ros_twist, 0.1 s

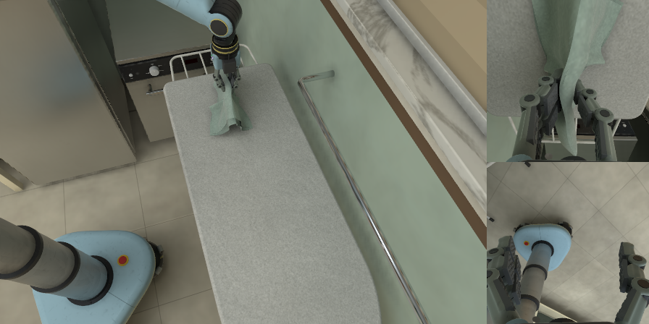R 517 -241 1055, 1 0 -100, 0 -100 0, 104. L 305 640 973, 1 2 -100, -73 -68 -2, 5. Camera 611 101 1660, -19 44 -88, 89 46 4

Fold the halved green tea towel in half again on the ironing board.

right_twist: {linear: {x: 0.000, y: 0.000, z: 0.000}, angular: {x: 0.00, y: 0.00, z: 0.00}}
right_gripper: {position: 0.104}
left_twist: {linear: {x: 0.019, y: -0.142, z: 0.086}, angular: {x: 0.01, y: 0.02, z: 0.06}}
left_gripper: {position: 0.006}
